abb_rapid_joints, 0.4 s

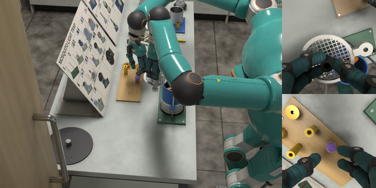R joints 112 52 -81 87 97 -85 -75, 556 -113 84, 0 0 -100, -70 71 0, 24, tips 0 -21 146, 12 21 147, -12 20 147. L joints 124 52 -72 99 -73 96 -36, 471 57 213, 1 0 -100, -39 -92 0, 10, tips 0 13 145, 12 -13 146, -12 -15 146. Torso joints 404. Base. Camera 444 1130 1140, 5 -72 -69, -100 -8 1
T_ROB_R: MoveAbsJ [112.0,51.6,-81.0,87.1,96.7,-84.8,-74.8], vmax, fine, tool0;
T_ROB_R: g_MoveTo 24.3;
T_ROB_R: Set_thumb [0.0,-21.0,145.6];
T_ROB_R: Set_index [11.5,20.6,146.6];
T_ROB_R: Set_middle [-11.5,20.1,146.8];
T_ROB_L: MoveAbsJ [123.5,51.6,-72.2,99.0,-73.2,96.3,-36.4], vmax, fine, tool0;
T_ROB_L: g_MoveTo 9.6;
T_ROB_L: Set_thumb [0.0,13.0,144.6];
T_ROB_L: Set_index [11.5,-12.8,145.7];
T_ROB_L: Set_middle [-11.5,-14.5,146.1];
Set_torso [404.3];
Set_base [0.0,0.0,0.0];

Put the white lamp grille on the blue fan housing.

T_ROB_R: MoveAbsJ [112.0,51.6,-81.0,87.0,96.6,-84.8,-74.8], vmax, fine, tool0;
T_ROB_R: g_MoveTo 24.1;
T_ROB_R: Set_thumb [0.0,-21.9,145.2];
T_ROB_R: Set_index [11.5,20.4,146.7];
T_ROB_R: Set_middle [-11.5,20.0,146.9];
T_ROB_L: MoveAbsJ [128.1,48.8,-68.8,105.3,-67.3,97.9,-26.8], vmax, fine, tool0;
T_ROB_L: g_MoveTo 0.0;
T_ROB_L: Set_thumb [0.0,4.3,140.8];
T_ROB_L: Set_index [11.5,-7.7,143.9];
T_ROB_L: Set_middle [-11.5,-7.2,143.2];
